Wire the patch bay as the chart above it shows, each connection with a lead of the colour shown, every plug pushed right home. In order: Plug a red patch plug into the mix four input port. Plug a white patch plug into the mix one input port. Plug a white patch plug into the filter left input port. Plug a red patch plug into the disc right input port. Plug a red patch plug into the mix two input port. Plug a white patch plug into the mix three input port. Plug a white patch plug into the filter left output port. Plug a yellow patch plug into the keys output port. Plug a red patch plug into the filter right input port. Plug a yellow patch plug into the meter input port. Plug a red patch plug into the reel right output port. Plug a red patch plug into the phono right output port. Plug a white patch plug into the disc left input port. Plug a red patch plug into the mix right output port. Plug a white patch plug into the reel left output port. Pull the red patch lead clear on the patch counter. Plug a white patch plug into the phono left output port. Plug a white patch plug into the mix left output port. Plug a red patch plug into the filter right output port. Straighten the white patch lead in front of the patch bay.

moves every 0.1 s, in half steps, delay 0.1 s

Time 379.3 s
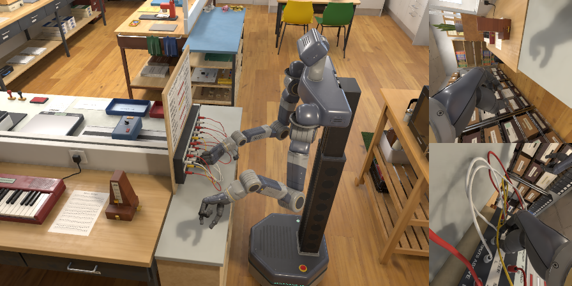C537 R478777581405528514486500401000t515537624i516557626m507544574r490541566l479539560e592775642 L490755461467571438588500453013t515473625i515433625m506457574r490460566l478461559e581766501

Rl501500497
R498500502t501507498i502491497m500500497r500500497
R499500504i501492497m500500497r500500497l501501497
R497498504t500506498m500500497
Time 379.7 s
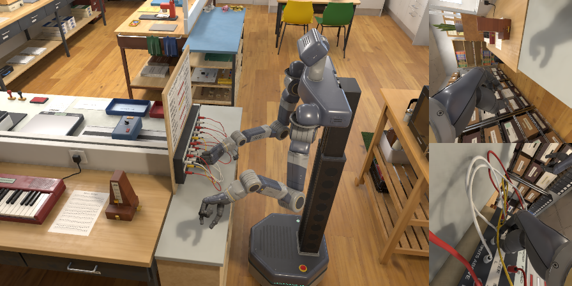C537 R478777580405528513486500401000t516537624i517554625m507544571r490541563l479539557e592775642 L490754461467571438588500453013t515473625i515433625m506457574r490460566l478461559e581766501

R495500505i500493498m500500497r500500497l500500498
Rt500505499i501494498m500500497r500500497l500500498
R495498505m500500497
R493498505r500501498l500501499
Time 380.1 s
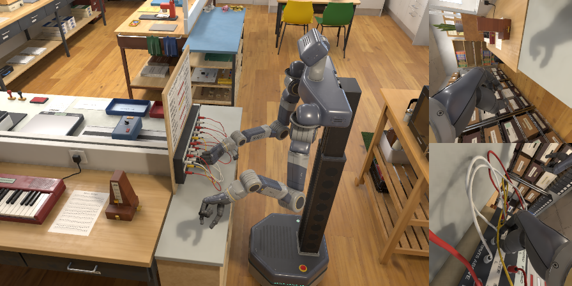C537 R478777580405528513486500401000t515537624i516554625m507544567r490540559l479539554e592775642 L491754461467571438588500453013t515473625i515433625m506457574r490460566l478461559e581766501

R491498505t500504499i500495499
R491500505i500496499m500500501r500501500
R489500505t500503499r500500501l500500501
Ri500497499m500500502r500500502l500500502
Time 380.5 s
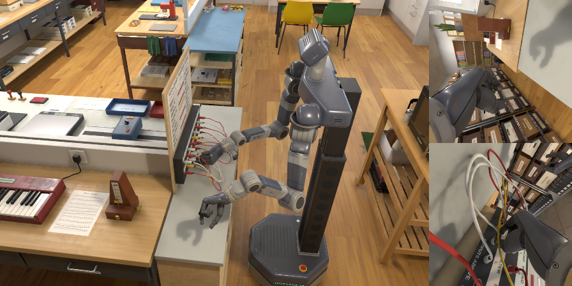C537 R477777580405528513486500401000t515537624i516554626m507544566r490541558l479540553e591775642 L490754461467571438588500453013t515473625i515433625m506457574r490460566l478461559e581766501

R491498507t500503499m500500503r500500503
Rt500502500l501500502
R489498507i500498500m500500503r500500502l501499502
Rr500499502
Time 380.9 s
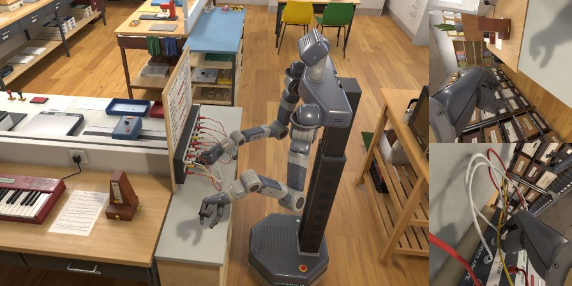C537 R477777580405528513486500401000t515536624i516554626m507544569r490541561l479540555e591775642 L491754461467571438588500453013t515473625i515433625m506457574r490460566l478461559e581766501

R489500507m500500502l500500501
R487500508l500500501
Rm500500501r500500501l500500501
R485498508m500500501l500500501
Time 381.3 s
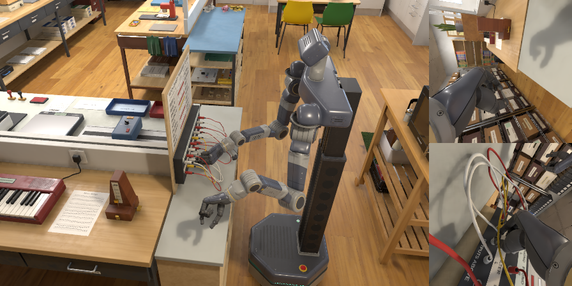C537 R477777580405528513486500401000t515536625i516553626m507544571r490540563l479539557e590775642 L491754461467571438588501453013t515473625i515433625m506457574r490460566l478461559e581766501

Rr500500501
R483500510m500500501l500500501
hold
Rr500500501
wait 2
R487500510m500500501
R491500509
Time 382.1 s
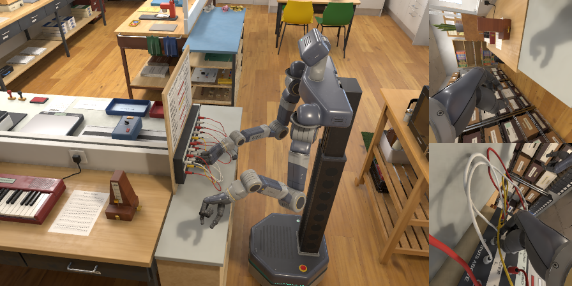C537 R476777580405528513487500401000t515536625i516553626m507544572r491540565l479539558e590775642 L491754461467571438588501453013t515473625i515433625m506457574r490460566l478461559e581766501

R495500507t500501500i500501500
R499500506t500498500i499505500r500500501l500500501
R501500506t500496500i499508500m500500501
R502498504t500495500i499508500
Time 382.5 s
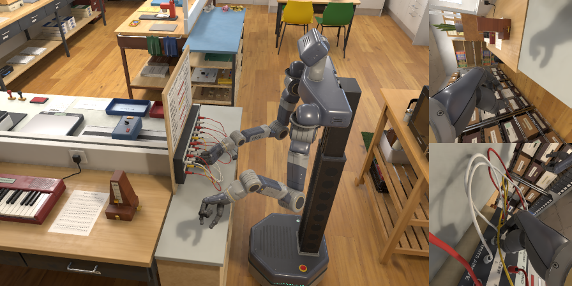C537 R477777581405528513486500401000t515535625i516556626m507544573r491540565l479539559e591775642 L490755461467571438588500453013t515473625i515433625m506457574r490460566l478461559e581766501

R506498503i499507499
R512498500
R518496500m499500500
R520494499
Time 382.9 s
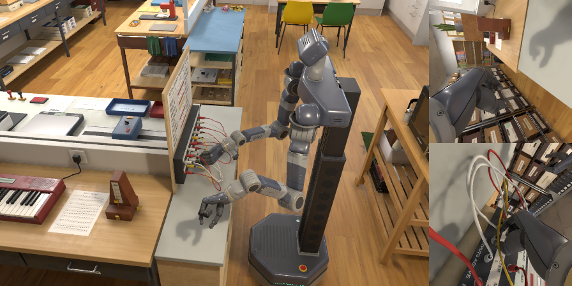C537 R478777581405528514486500401007t515531625i515562625m507544574r491540566l478539559e592775642 L490754461467571438588500453013t515473625i515433625m506457574r490460566l478461559e581766501

R520488499499500494500i500503501
R520480501498500484500i500500501
R525470505497500474500
R531462508496500468500i500498500
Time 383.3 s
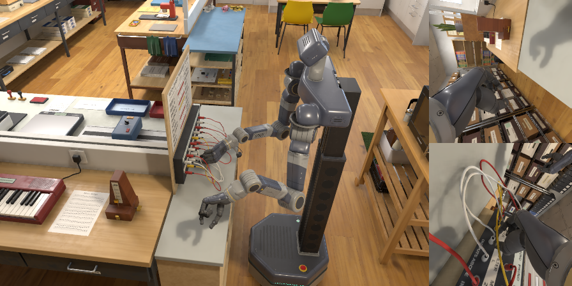C537 R482774581408536513486500401008t515531625i515564626m506544575r491540566l478539559e593775642 L490755461467571438588500453013t515473625i515433625m506457574r490460566l478461559e581766501

R537454509494500465500
R539450509493500463500
R548440512496500464500
R558428515496500466500
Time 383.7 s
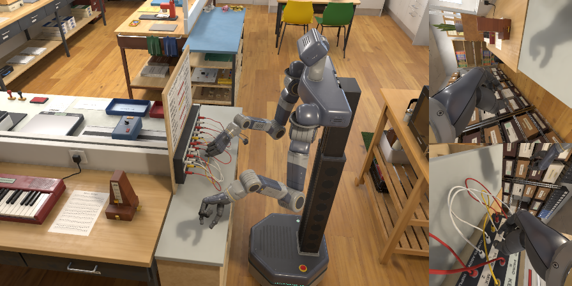C537 R491765582420559511486500401007t515531625i516563626m506544574r491540566l478539559e586774642 L490754461467571438588500453013t515473625i515433625m506457574r490460566l478461559e581766501

R566428524497502474500
R567436538498506486500
R558452563499510494500
R543468589500516498500
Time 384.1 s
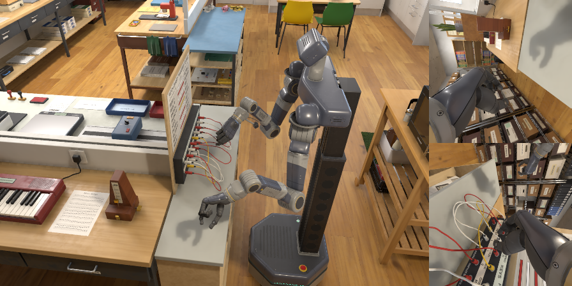C537 R505751589430570511484500401007t515531625i516563626m506544574r491540566l478539559e578771641 L490755461467571438588500453013t515473625i515433625m506457574r490460566l478461559e581766501

R533482603500518500500
R526490608500518500500t500498500i499502500
R520496612500520500500t500496500i499504500
R518496615502520500500t500497500
